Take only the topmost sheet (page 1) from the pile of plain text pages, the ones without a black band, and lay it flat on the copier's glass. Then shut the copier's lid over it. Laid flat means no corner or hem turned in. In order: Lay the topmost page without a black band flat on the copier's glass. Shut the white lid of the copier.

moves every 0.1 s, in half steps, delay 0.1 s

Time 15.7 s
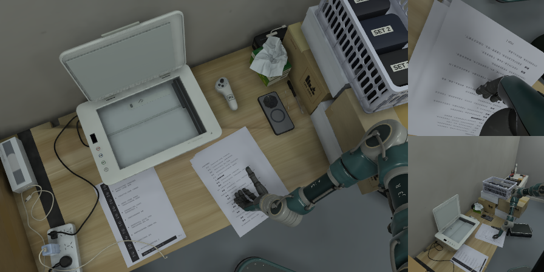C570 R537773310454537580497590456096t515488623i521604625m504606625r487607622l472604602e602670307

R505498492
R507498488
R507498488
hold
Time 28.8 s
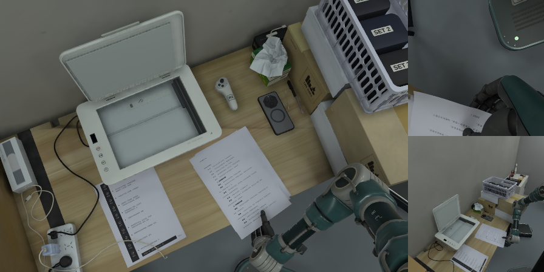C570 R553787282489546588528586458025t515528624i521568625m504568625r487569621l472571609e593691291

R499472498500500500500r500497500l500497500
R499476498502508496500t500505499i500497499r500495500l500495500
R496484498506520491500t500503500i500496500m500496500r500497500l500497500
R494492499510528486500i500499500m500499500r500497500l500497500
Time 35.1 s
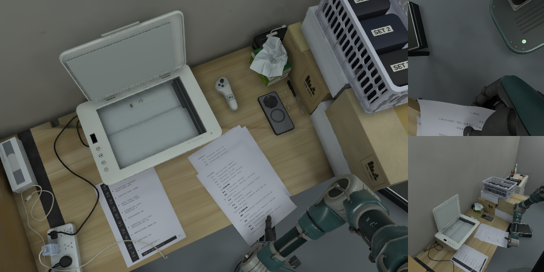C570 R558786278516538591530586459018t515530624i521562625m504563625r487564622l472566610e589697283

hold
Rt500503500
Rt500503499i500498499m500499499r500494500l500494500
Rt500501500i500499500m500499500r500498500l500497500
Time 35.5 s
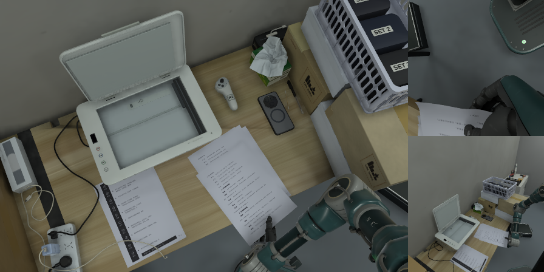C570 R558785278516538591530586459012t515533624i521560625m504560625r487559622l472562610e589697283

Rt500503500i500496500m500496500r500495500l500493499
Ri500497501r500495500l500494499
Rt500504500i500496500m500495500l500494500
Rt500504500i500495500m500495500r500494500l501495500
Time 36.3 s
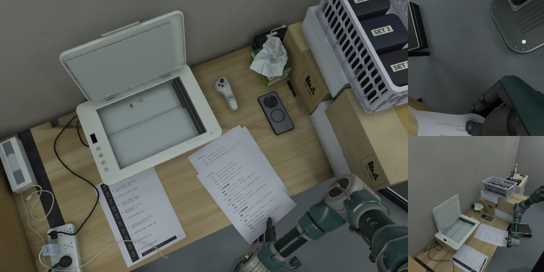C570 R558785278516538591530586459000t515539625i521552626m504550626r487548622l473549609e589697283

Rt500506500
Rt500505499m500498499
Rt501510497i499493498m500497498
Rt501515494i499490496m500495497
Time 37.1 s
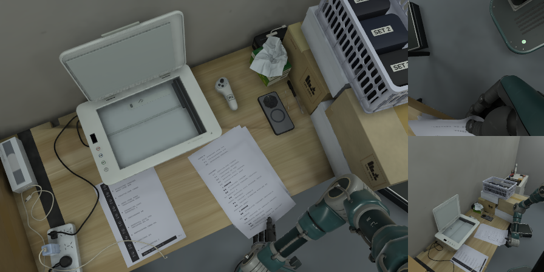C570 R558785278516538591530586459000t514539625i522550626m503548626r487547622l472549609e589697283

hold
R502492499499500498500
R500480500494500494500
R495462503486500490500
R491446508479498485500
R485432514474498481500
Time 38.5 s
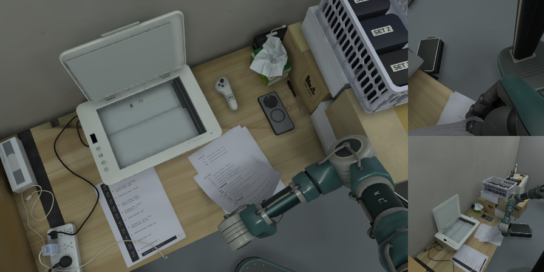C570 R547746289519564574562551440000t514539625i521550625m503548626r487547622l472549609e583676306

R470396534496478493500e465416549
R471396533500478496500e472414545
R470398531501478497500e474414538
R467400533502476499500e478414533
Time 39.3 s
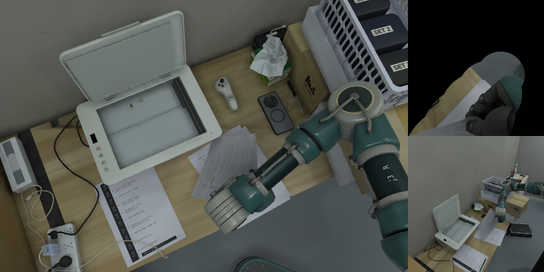C570 R531707304496566575580547463000t514539625i522550625m503548626r487547622l472549609e573643319

R438418540500476500500e478428507
R432424542500476500500e476428504
R429430541501476502500e474430500
R423442543501476502500
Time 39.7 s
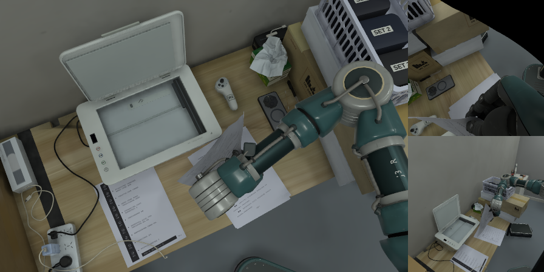C570 R518691313485566573585546476000t514539625i522550625m503549626r487547622l472549609e567628320

R417452544501474502500
R409470544502476499500e460456490
R405480545502476499500e447458484
R401488542501476502500e449472483
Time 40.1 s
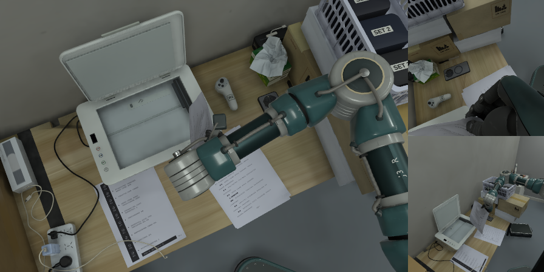C570 R500683322473566570588546491000t514540625i522550625m503549626r487547622l472549609e559620318

R401494542499476503500
R402496544501474502500
R402496544501474502500
R401498542501474502500
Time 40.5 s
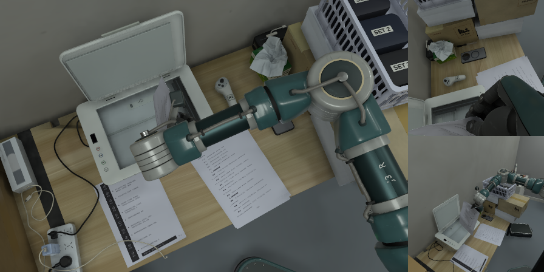C570 R479682332461566564588546506000t514540625i522550625m503549626r487547622l472549609e549619315

R400496541501476502500
R410498537500478500500
R422498531500482500500e453504471
R446500523499486503500
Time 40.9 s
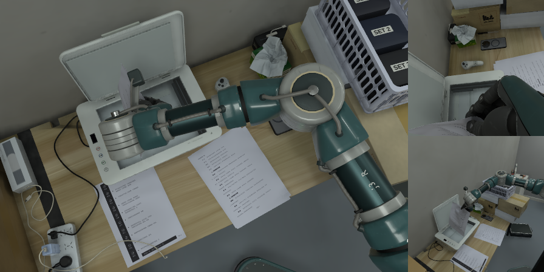C570 R460681341452566558587546519000t514540625i522550625m503549626r487547622l472549609e538620309

R465498513501490502500
R488500503
hold
hold
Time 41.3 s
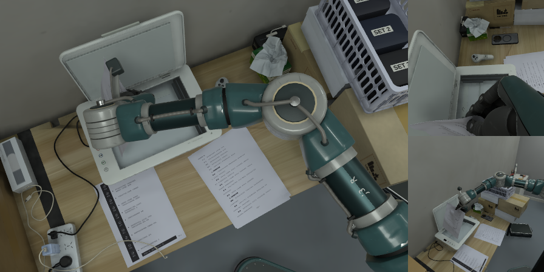C570 R453681344448566555585546524000t514540625i522550625m503549626r487547622l472549609e535620307

hold
hold
hold
R504500495
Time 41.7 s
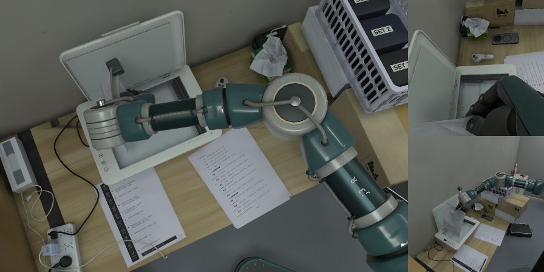C570 R453681344448566555585547524000t514540625i522550625m503549626r487547622l472549609e535620307

hold
hold
hold
hold
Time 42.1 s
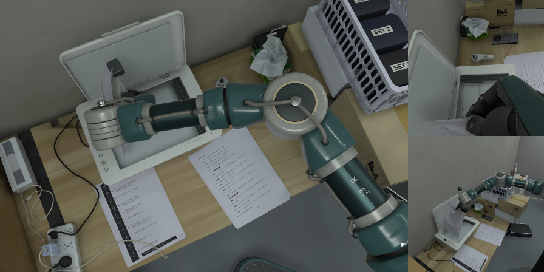C570 R454681343448566555585547524000t514540625i522550625m503549626r487547622l472549609e535621308

hold
hold
hold
R503502493
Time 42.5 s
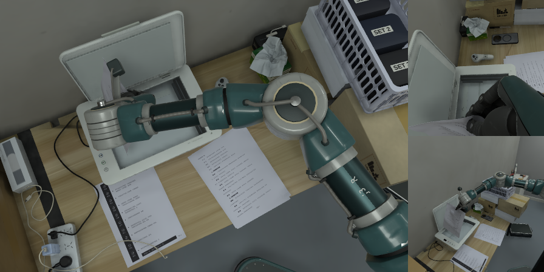C570 R454681343448566555585547524000t514540625i522550625m503549626r487547622l472549609e535621308

R506508491
R515524493
R523540499
R531560508501498497500
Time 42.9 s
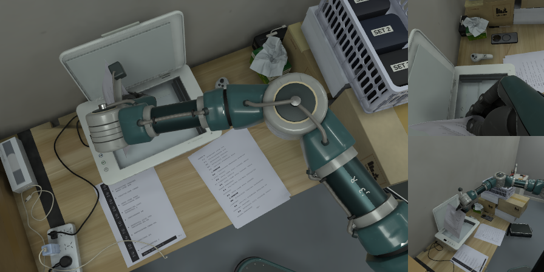C570 R455684343448566555585546524000t514540625i522550625m503549626r487547622l472549609e537622309

R539572516
R544580524501496494500
R545580528501494494500
R543580534501494494500
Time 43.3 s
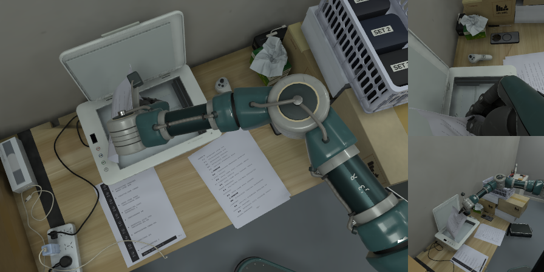C570 R462699347449567554586544526000t514540625i522550625m503549626r487547622l472549609e541629311

R543580537502494499500e517532508
R543580541499494503500
R544576543497494507500
R545574545496492512500
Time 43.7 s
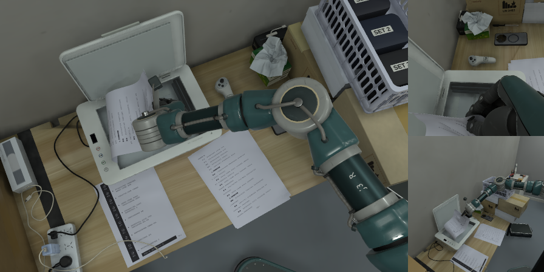C570 R471716355447567552585544530000t514540625i522550625m503549626r487547622l472549609e546635313

R546572542495492518500
R545568540492492522500
R543562537491492523500
R541556533490492525500
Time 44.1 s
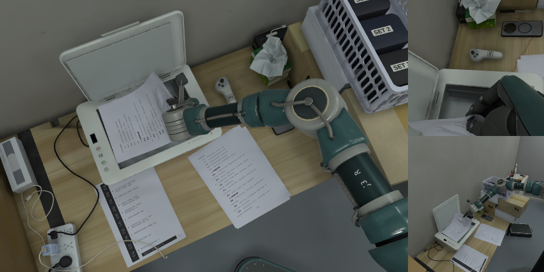C570 R479730363437562546577555532000t514540625i522550625m503549626r487547622l472549609e556641316

R536552527489494526500
R532546520489496526500
R527540516489498524500
R520530509492498517500
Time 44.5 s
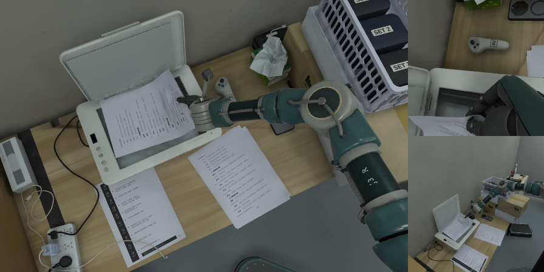C570 R485741369425553539565570530000t514540625i522550625m503549626r487547622l472549609e563646317

R514518503493500512500
R506508498497500507500
hold
hold
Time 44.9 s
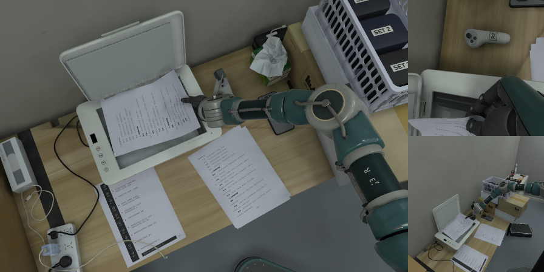C570 R487744370421549537559576528000t514540625i522551626m503549626r487547622l472549609e565648317

hold
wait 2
R502498496500496500500
R502498496500494500500
R503498498500490500500
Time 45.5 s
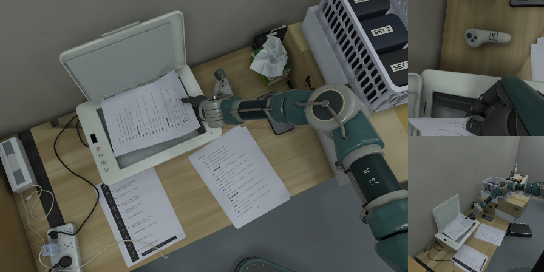C570 R487744370420549536559575529000t514540625i522551626m503549626r487547622l472549609e565648317

R504496500500486500500
R507496500500486500500
R504496500501486502500
R503498498501488502500
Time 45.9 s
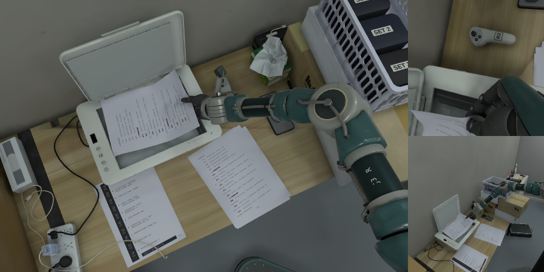C570 R488744370418549529557576533000t514540625i522551626m503549626r487547622l472549609e567647318

R502498496500490500500
hold
hold
R502498496
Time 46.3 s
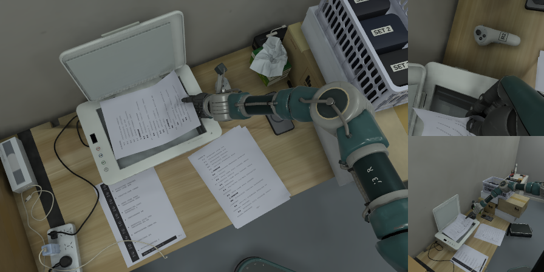C570 R488744370416549524554576536000t514540625i522551626m503549626r487547622l472549609e567647318

hold
hold
hold
hold
R509498487
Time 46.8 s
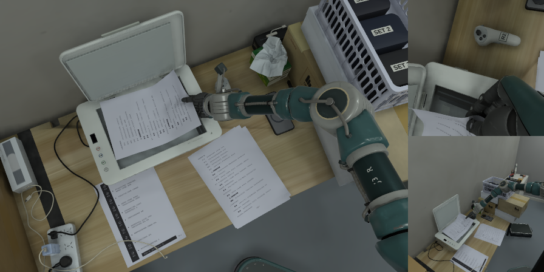C570 R488744371416549524554576536000t514540625i522551626m503549626r487547622l472549609e567647318

R513498480
R521498470
R522498467
R514498477
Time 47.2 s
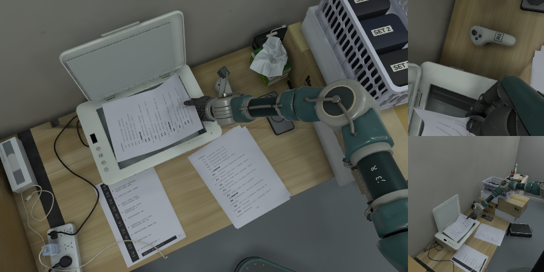C570 R491744366416549524554576536000t514540625i522551626m503549626r487547622l472549609e571646319

R501498494
R489498512e473500496
R479498523502502499500
R480496525
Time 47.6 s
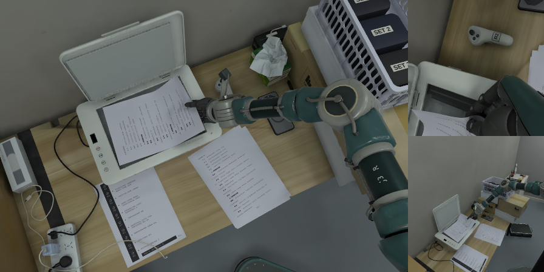C570 R489744368416549524555575536000t514540625i522551626m503549626r487547622l472549609e568646318

R485498517500502500500
hold
R500496500
hold
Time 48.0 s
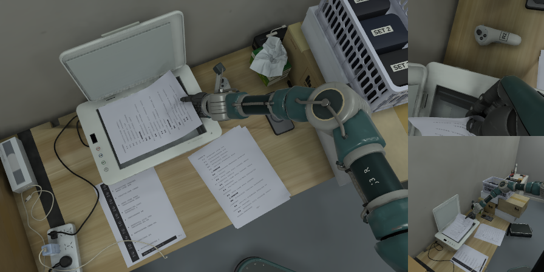C570 R487744371416549525555576536000t514540625i522551626m503549626r487547622l472549609e565646317

hold
hold
hold
hold
R503496493
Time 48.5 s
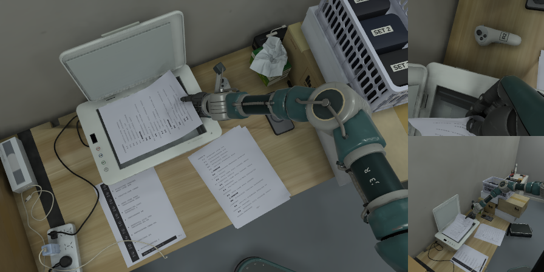C570 R487744371416549525555575536000t514540625i522551626m503549626r487547622l472549609e565646317

hold
hold
hold
R501498490t503517494i498489496m501494497
R502498484t503521492i498487495
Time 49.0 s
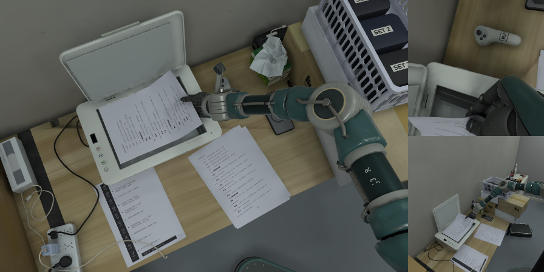C570 R487744371416549525555575536000t514540625i522551626m503549626r487547622l472549609e565646318

R501496480t503516494i499491496m501497497r500502500l500502500
R502496482t502508498i500497499m501500499r500504500l500504500
R500494486504502495500t501497499i500507500m501509500r501506499l499513501
R497494488507504488500t501502499i500504500m501503499r500504500l500504500
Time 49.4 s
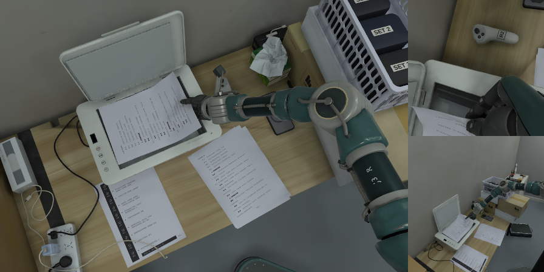C570 R487744368417549525555575536000t514540625i521550626m504550626r487550622l472552609e566646318

R493496490511506481500t502496500i500508499m501508500r500508500l500506500
R493498490514508474500t501498500i500504500m500502500r500504501l501501499
R492496491517510470500t500493500i500507500m500507500r500508500l500506500
R492496491518512469500t500497500i500502500m500502500r500503500l500503500
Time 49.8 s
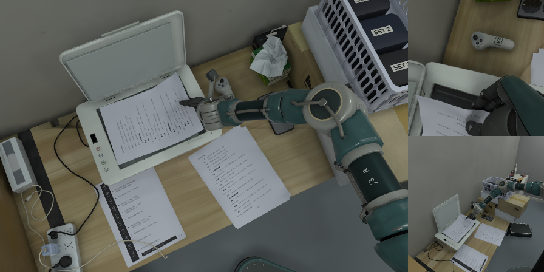C570 R486744367426558533567564539005t515537624i521558625m504557625r487557622l472559609e559646316

R493498493518512469500t500494500i500504500m500505500r500506500l500506500
R497498495517510470500t500497500i500502500m500502500r500502500l500503500
R517496504513508475500t500496500i500503500m500503500r500503500l500503500
R541492512510508482500i500502500m500502500r500502500l500502500
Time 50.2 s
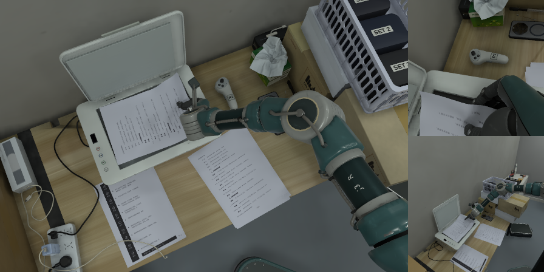C570 R485744367442567545581544540015t515532624i521562625m504562625r487562622l472564609e550648313

R564478514506510491500t500494500i500506500m500506500r500506500l500506500
R569462503503512498500t500497500i500503500m500503500r500503500l500503500
R560440478500520500500t500493500i500507500m500507500r500507500l500507500
R544426457500526500500t500498500i500502500m500502500r500502500l500502500
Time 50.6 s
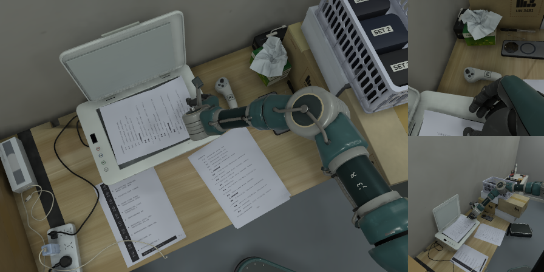C570 R497739369449569552586537535024t515527624i521566625m504566625r487567622l472569609e559642317

R529430453500524500500t500493500i500507500m500507500r500507500l500507500e526462514
R521446463500518500500t500489500i500510500m500510500r500510500l501509500e515472509
R512470478500510500500t500485500i500514500m500514500r500512500l501512500
Rm500511500r500511500
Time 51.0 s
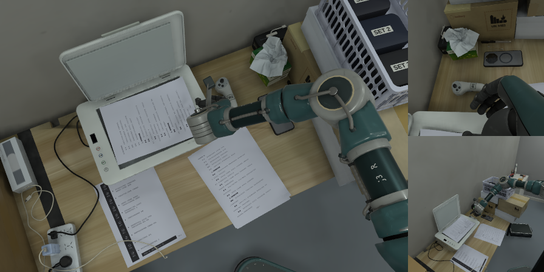C570 R503726362457569558590538522043t515518624i521576625m504576625r487577622l473578609e564635319

Ri500506500
Rr500503500l500503500
hold
hold
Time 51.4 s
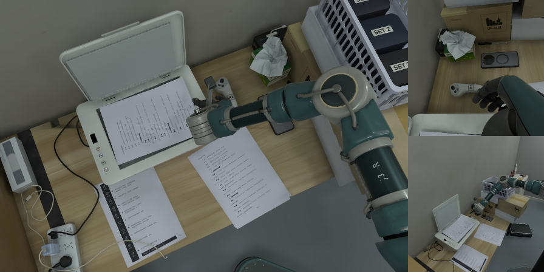C570 R503726362457569559590538521060t515509624i521584625m504584625r487585622l473586609e564635319

R501498497
hold
hold
R502498499
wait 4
R500498496501502502500
R495498496502506506500
R491496497502510511500
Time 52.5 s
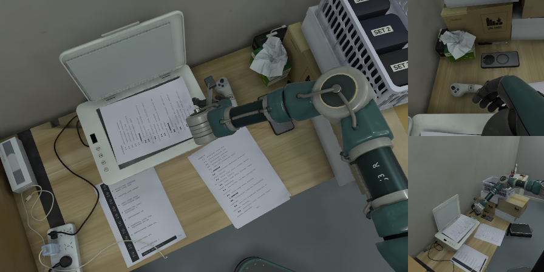C570 R503726362457568559590538520060t515509624i521584625m504584625r487585622l473586609e563636319

R486494497503512515500
R482494498503516519500
R479494497505520526500
R476494496505524530500
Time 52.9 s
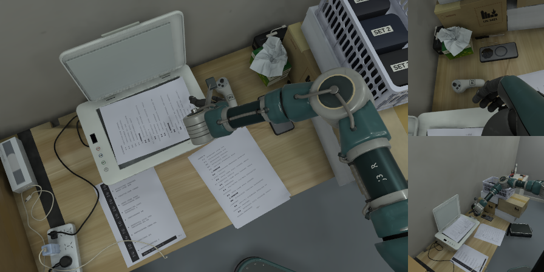C570 R499725362456562565587548513060t515509624i521584625m504584625r487585622l473586609e562637319

R473492496504528536500
R471492495503532538500
R470492493503536541500e494520494
R469494492502538544500e491524494
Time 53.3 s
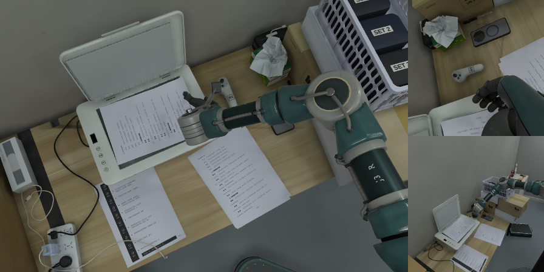C570 R494724363456549575573568498060t515509624i521584625m504584625r487585622l473586609e560639318

R470494493500542548500e494522494
R469494492498546552500e491520494
R469496489497550554500e493524493
R469498489496552557500
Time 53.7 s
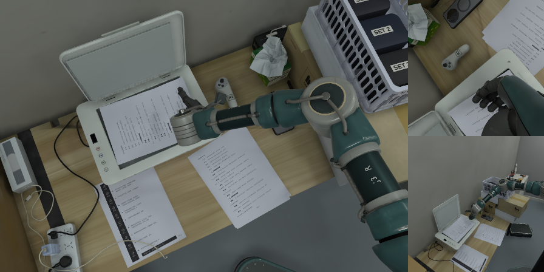C570 R487722362467537587543588480060t515509624i521584625m504584625r487585622l473586609e559643317

R470500486492554558500
R470502486490558559500
R471506485487560561500
R470508483485562562500
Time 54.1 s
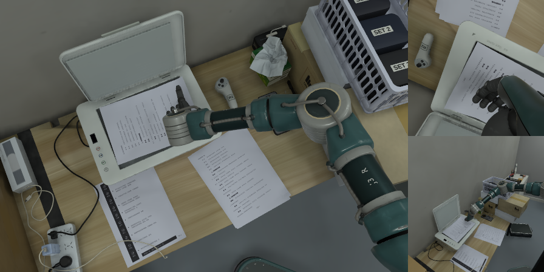C570 R482723360489532594495594467060t515509624i521584625m504584625r487585622l473586609e557647315

R473508484482564561500e493532490
R472510482480566561500e494534487
R474514481477566560500e497534488
R474514481475566561500
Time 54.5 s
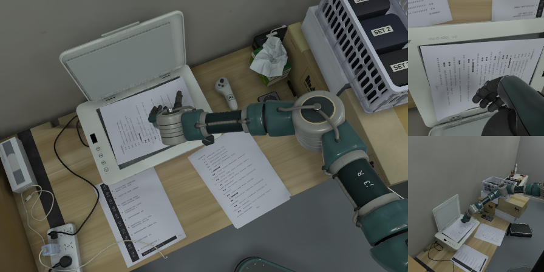C570 R477726358515545588443577471060t515509624i521584625m504584625r487585622l473586609e556653313

R474516481474568560500
R473514484472568556500
R474514486471566554500
R475514487471564554500
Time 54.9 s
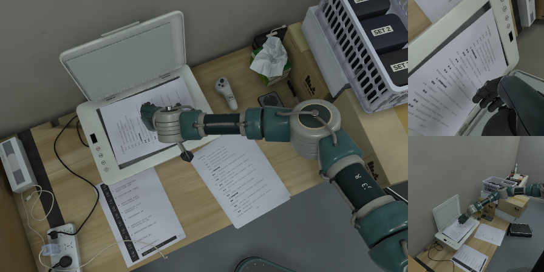C570 R472730354529568567410543495060t515509624i521584625m504584625r487585622l473586609e556658311

R478514488470564553500
R480512491469562548500
R482510495470560546500
R483510496472558545500
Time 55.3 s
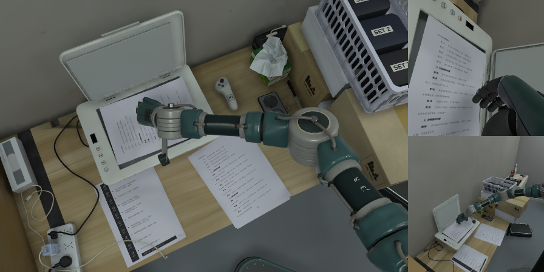C570 R467734351524589538406512531060t515509624i521584625m504584625r487585622l473586609e556663309

R484510498472554542500
R488508500473552539500
R489506502473548536500
R493506504476544532500
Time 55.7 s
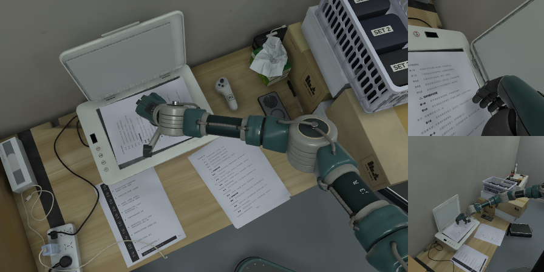C570 R463737351507599513423497563060t515509624i521584625m504584625r487585622l473586609e557668307

R496506505478540529500
R498504504481536526500
R498504504484532522500
R499502506486526519500
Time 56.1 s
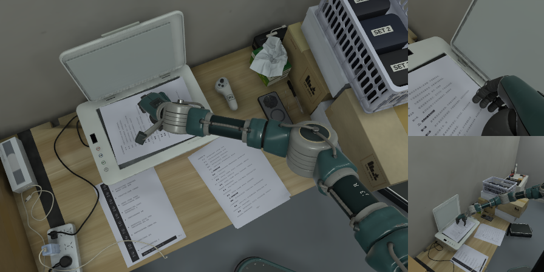C570 R461738352489599499443494582060t515509624i521584625m504584625r487585622l473586609e558671305

R499502503488522515500
R501502502491518513500
R502500499494512509500
R503500498496508505500
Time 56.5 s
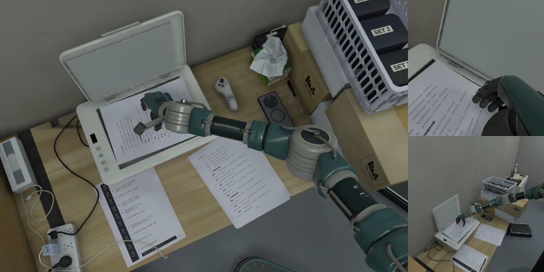C570 R461739353478597494457496590060t515509624i521584625m504584625r487585622l473586609e559673304

hold
hold
hold
R500502500t500497500i500503500m500503500r500503500l500504499
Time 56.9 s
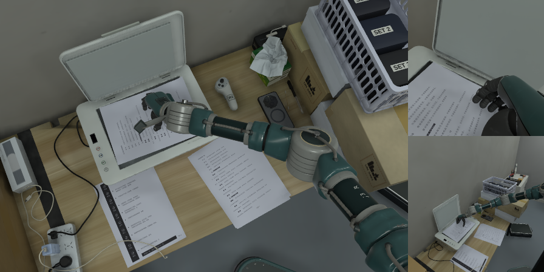C570 R461739353477597493459496591060t515509624i521584625m504584625r487585622l473586609e559673304

R499508503t500498500i500502500m500502500r500502500l500503500
R499518506t500493500i500507500m500507500r500507500l500504499
R497524507t500498500i500502500m500502500r500502500l500501500
R497528509t500493500i500506500m500506500r500506500l500505498
